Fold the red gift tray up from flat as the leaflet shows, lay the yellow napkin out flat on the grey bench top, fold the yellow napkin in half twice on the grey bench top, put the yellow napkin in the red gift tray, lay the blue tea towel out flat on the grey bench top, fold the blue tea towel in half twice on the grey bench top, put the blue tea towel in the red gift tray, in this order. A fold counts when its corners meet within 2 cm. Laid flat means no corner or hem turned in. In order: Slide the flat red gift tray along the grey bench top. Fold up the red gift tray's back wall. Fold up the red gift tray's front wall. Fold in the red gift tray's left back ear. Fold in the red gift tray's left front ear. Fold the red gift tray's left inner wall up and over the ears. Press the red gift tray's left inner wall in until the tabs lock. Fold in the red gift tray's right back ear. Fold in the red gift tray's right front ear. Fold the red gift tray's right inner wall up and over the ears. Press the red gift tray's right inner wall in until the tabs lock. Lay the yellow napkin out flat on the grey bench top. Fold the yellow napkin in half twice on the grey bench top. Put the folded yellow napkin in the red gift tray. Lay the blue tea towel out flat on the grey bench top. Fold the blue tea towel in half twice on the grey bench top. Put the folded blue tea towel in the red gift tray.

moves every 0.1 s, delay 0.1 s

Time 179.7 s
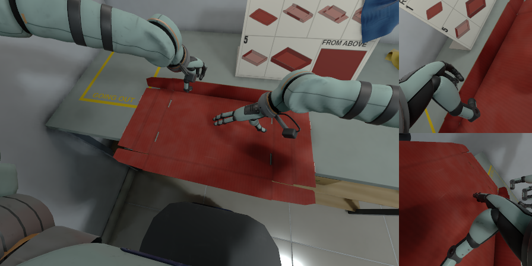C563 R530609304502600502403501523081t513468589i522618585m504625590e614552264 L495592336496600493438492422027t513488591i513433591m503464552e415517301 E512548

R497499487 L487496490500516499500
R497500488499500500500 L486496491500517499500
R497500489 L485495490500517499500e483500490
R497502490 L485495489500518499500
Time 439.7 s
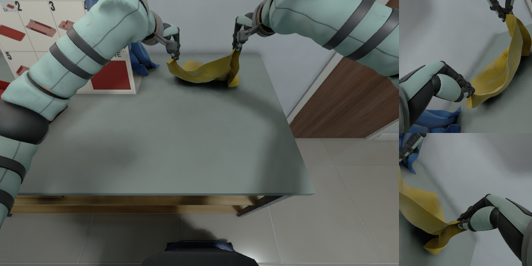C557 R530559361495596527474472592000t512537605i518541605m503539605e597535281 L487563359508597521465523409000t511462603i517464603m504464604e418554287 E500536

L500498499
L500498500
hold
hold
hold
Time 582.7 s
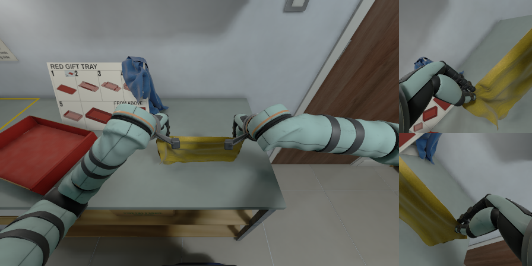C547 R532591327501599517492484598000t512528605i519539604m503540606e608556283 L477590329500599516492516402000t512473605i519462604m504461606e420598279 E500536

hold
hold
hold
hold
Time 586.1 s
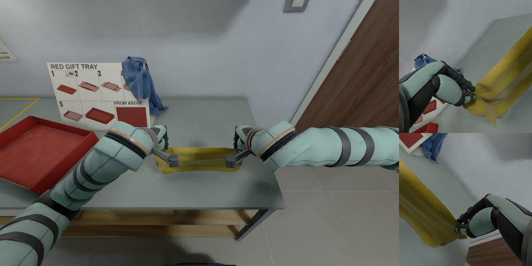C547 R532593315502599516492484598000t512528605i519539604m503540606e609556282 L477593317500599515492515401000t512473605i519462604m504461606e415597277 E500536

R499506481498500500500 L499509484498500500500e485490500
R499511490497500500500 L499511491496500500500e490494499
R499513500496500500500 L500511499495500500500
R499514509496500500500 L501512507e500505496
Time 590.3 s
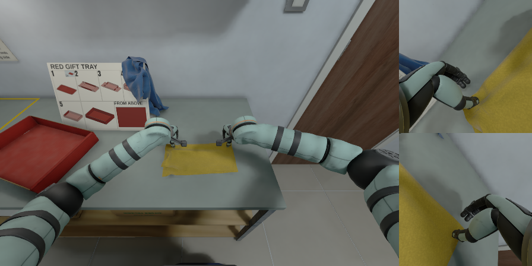C547 R532624351501600503486497599030t512518605i517561605m504560605e598571286 L477625353500600503489503401031t513482604i518439605m503439605e417595280 E500536

R499479495497487500500 L498477494497509500500
R499483494498486500500 L497479493497510500500
R498486493499486500500 L495482492498512500500
R496489491500486500500e505491499 L495486490499514500500
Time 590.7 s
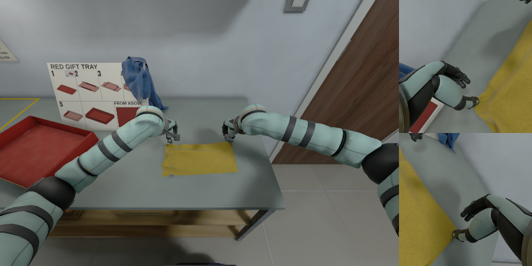C547 R532617349501600501468500595030t512518605i517561605m504560605e601567286 L476617350500600500477500403031t513482604i518439605m503439605e415591281 E500536

R496490490500486500500 L494488488500515500500
R496491490499486500500 L494489487500516500500
R496490491500487500500 L493489488499516500500
R496490491500487500500 L493489489499515500500
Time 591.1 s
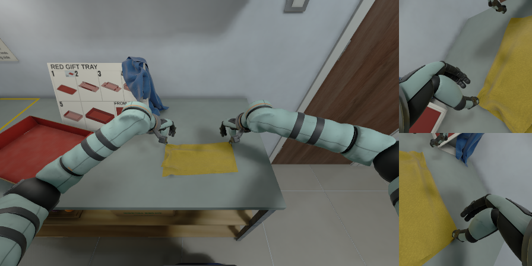C547 R530614346501600501448500586030t512518605i517561605m504560605e604564285 L474613345499600500454499411031t513482604i518439605m503439605e408589279 E500536

R496492492500489500500 L495491491500512500500
R497494494500492500500 L497493493500509500500
hold
hold
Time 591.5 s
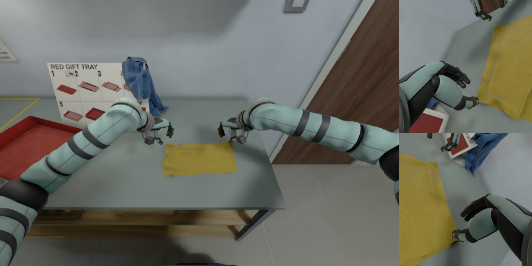C547 R529611343501600501436500577030t512518605i517561605m504560605e605562284 L472610342499600500440499420031t513482604i518439605m503439605e403586277 E500536

hold
L500501498500504499500t500497500
L500503496500509499500t500493499i500503500m500502500
L500505495500513500500t500499500i500501500m500501500
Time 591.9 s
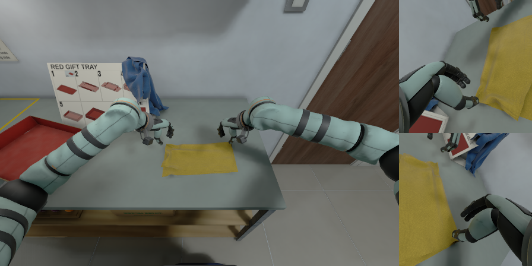C547 R529611343501600501437500577030t512518605i517561605m504560605e605562284 L472611341500600500435500424028t513480604i518440605m503439605e402587277 E500536

L501507495500516500500
L501508495500517500500
L501507494500518500500t500502500
L501507494500518500500
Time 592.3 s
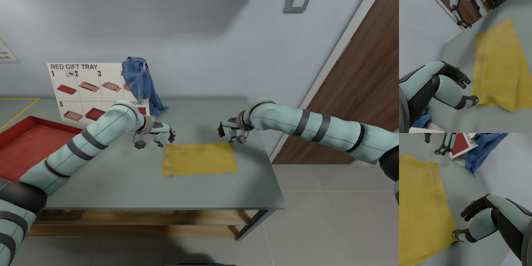C547 R529611343501600501437500577030t512518605i517561605m504560605e605562284 L472615339499600500418499443028t513481604i518440605m503440605e402588276 E500536

L501507495500518500500
L501507495500518500500
L501508494500517500500
L502508494500517500500
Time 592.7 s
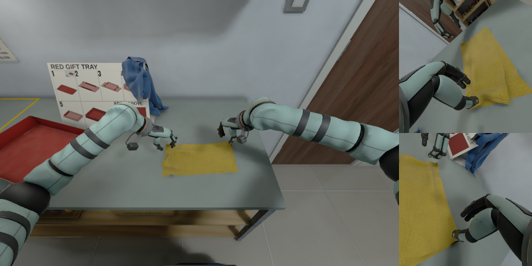C547 R529611343501600501437500577030t512518605i517561605m504560605e605562284 L472618337499600500406500465029t513481604i518440605m503440605e404589276 E500536

L501507494500518500500
L501508495500517500500
L501510496500514501500
L501513496500508501500
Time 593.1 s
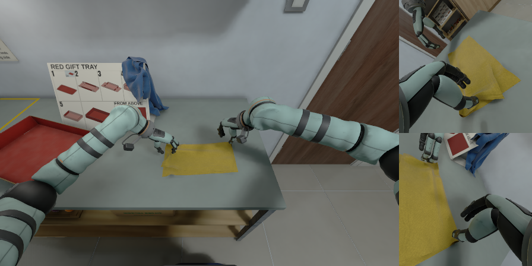C547 R529611343501600501437500577030t512518605i517561605m504560605e605562284 L472623335499600500400499492029t513481604i518440605m503440605e407590278 E500536

L500515497
L500514497
L500510497
L500504498
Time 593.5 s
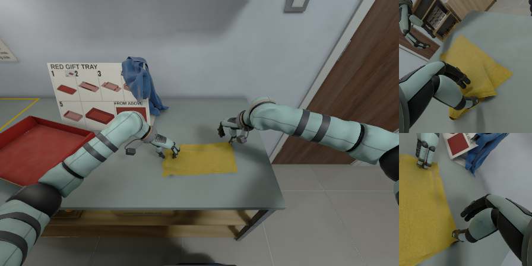C547 R529611343501600501437500577030t512518605i517561605m504560605e605562284 L472629334499600500400499495029t513481604i518440605m503440605e408592277 E500536

L500500499
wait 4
L500499499t500496500i500503500m500505500
L499499499
Lt500496500i500504500
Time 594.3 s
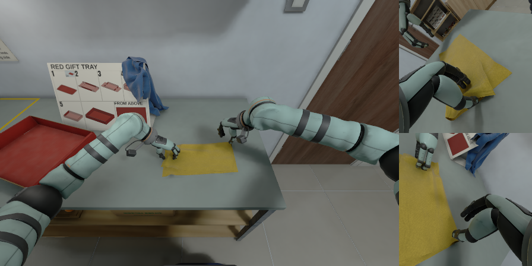C547 R529611343501600501437500577030t512518605i517561605m504560605e605562284 L472630334499600500400499494026t513480604i518441605m503442605e408593276 E500536

Lt500496500i500503500m500505500
Lt500496500i500504500m500505500
Lm500505500
Lt500497500i500504500m500505500
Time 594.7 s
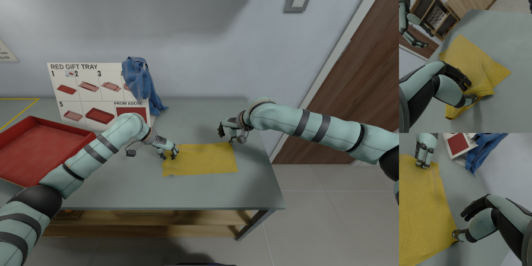C547 R529611343501600501437500577030t512518605i517561605m504560605e605562284 L472630334499600500400499494016t513475604i518446605m503448605e408593276 E500536

Lt500496500i500504500m500505500
Lm500505500
Lt500496500i500504500m500505500
Lt500496500i500504500m500505500
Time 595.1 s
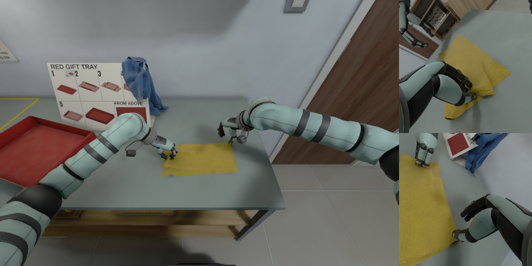C547 R529611343501600501437500577030t512518605i517561605m504560605e605562284 L472630334499600500400499494007t513471604i518450605m503454605e408593276 E500536

Lt499496500i500504500m500505500
Lt499496500i500504500m500506500
Lt500495500i500505500
Lt500495500i500505500
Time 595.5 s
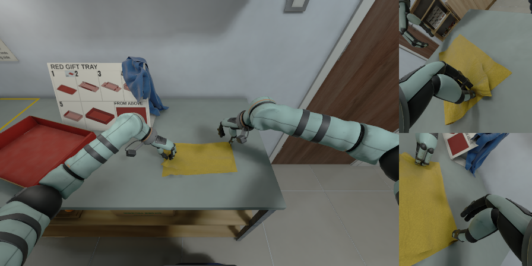C547 R529611343501600501437500577030t512518605i517561605m504560605e605562284 L472630334499600500400499494000t513469605i518453606m503459606e408593276 E500536

Lt500496500i500506499
Lt500498499i500507498
Lt501491498i499505499m501505498
Lt501484495i499508497m501507497
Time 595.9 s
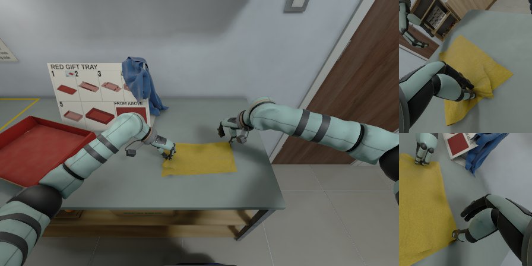C547 R529611343501600501437500577030t512518605i517561605m504560605e605562284 L472630334499600500400499494000t512470606i519457606m503459607e408593276 E500536

Lt502478492i498511495m501508495
Lt502476491i498513495m501509495
L500499498
L500497497
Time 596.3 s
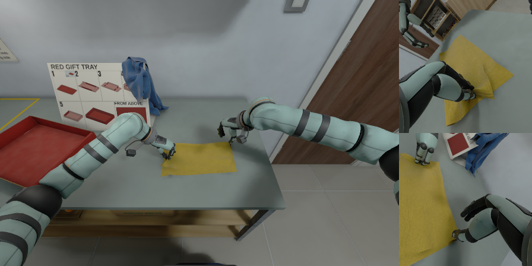C547 R529611343501600501437500577030t512518605i517561605m504560605e605562284 L472630334499600500400499494000t511470606i515458605m502459607e408593276 E500536

L501497495
L502497494
L502497493
L502498493
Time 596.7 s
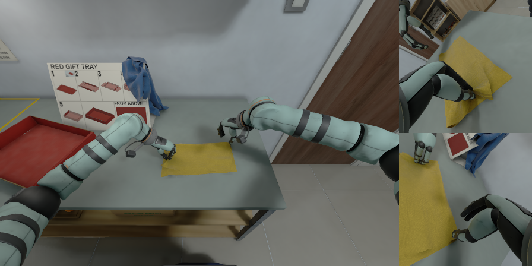C547 R529611343501600501437500577030t512518605i517561605m504560605e605562284 L473629332499600500400499494000t511470606i514458605m501459607e407593275 E500536

L502498492
L502498492
L502498494499500499500
L501499496
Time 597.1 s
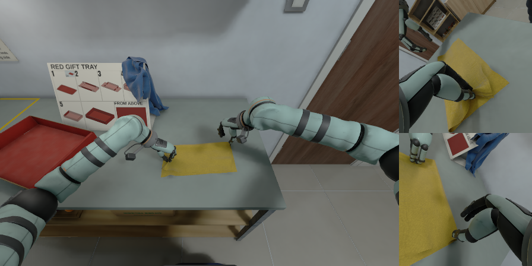C547 R529611343501600501437500577030t512518605i517561605m504560605e605562284 L474629329499600500400499494000t511470606i514458605m501459607e406594274 E500536

hold
hold
hold
L500498497
L499498496
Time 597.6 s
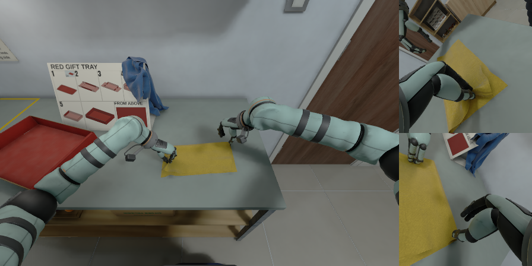C547 R529611343501600501437500577030t512518605i517561605m504560605e605562284 L474629329500600499400500494000t511470606i514458605m501459607e406594274 E500536

L499499494501500500500
L500499492
L500499491
R500498499 L500499492
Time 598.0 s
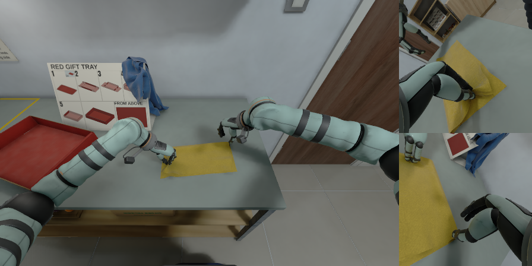C547 R529611343501600501437500577030t512518605i517561605m504560605e605562284 L474629326500600500400500494000t511470606i514458605m501459607e404594272 E500536

L500500493500500501500
L500500495
L500499497
hold
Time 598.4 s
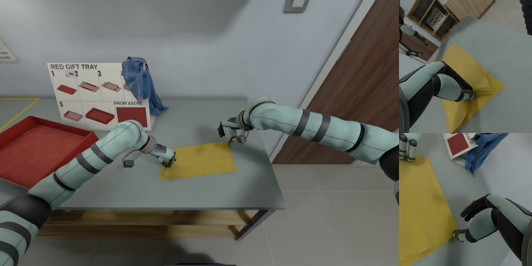C547 R529611343501600501437500577030t512518605i517561605m504560605e605562284 L474630324499600500400499494000t511470606i514458605m501459607e403595271 E500536

hold
Lt504477491m503508495
Lt503486495i503505498m502502497
L500498499501500500500t502502498i503492500m501487500
Lt501514499i503481500m499481499
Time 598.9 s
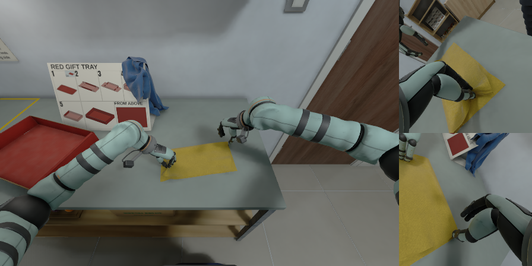C547 R529611343501600501437500577030t512518605i517561605m504560605e605562284 L474630324499600500400499494000t512469606i516457606m504458606e403595271 E500536

Lt500517499i501481500
Li501484500m500487499
L500499499t500507500i500493500
Lt500502500i500498500
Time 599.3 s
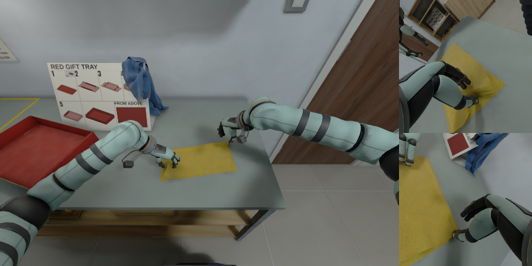C547 R529611343501600501437500577030t512518605i517561605m504560605e605562284 L474630324499600501400499494033t513484604i518438605m504439605e403595271 E500536

hold
hold
L500498499
L499495499
L498491499e501499501
